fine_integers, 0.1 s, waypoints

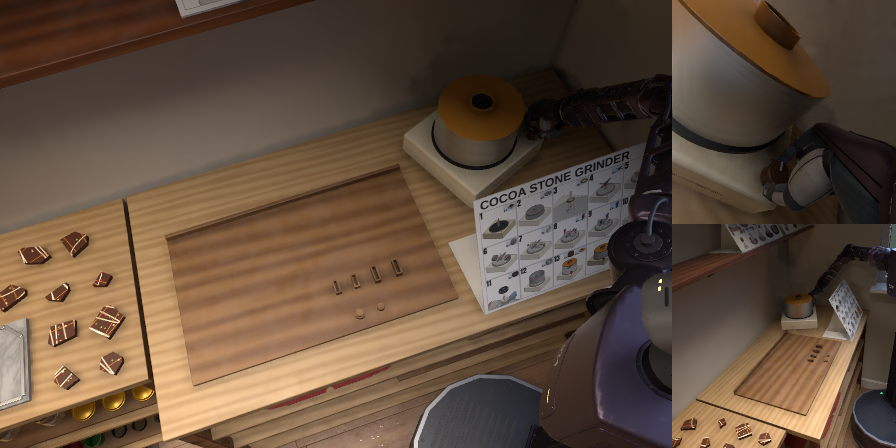R 260 -654 97, 0 0 -100, 81 -59 0, 14, tips 15 20 104, 15 56 105, 5 38 52, -8 36 47, -18 35 42. Base. Camera 283 252 1156, 26 -40 -88, -90 -43 -7
25991,-65412,9701,27954,14263,-51,1425,1546,2019,10447,1515,5609,10538,511,3798,5238,-813,3586,4670,-1848,3474,4237,0,0,0

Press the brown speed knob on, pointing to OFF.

26030,-65354,9763,27947,14314,-47,76,1729,4043,9841,1599,3651,9900,511,3800,5230,-822,3553,4701,-1827,3476,4227,37,16,-1
